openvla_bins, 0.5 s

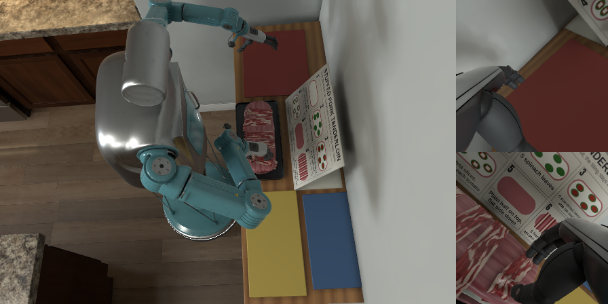R 118 18 1502, 9 38 92, 100 -6 -8, 44, tips 15 17 124, 21 76 125, 4 76 126. L 130 -447 1676, 9 38 92, -99 7 7, 96, tips 15 33 110, 21 -125 110, 4 -127 111. Base. Camera 2367, -9 -38 -92

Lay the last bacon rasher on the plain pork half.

160 194 85 128 128 128 117 128 128 128 128 128 128 128 128 128 128 128 128 128 128 128 255 128 128 128 128 128 128 128 128 128 128 128 128
